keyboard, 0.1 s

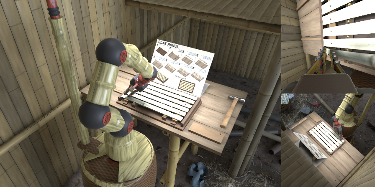R -89 854 1122, -46 79 41, 67 61 -43, 12. Base. Camera 1713, -1 61 80, 100 2 0

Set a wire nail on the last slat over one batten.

> z6
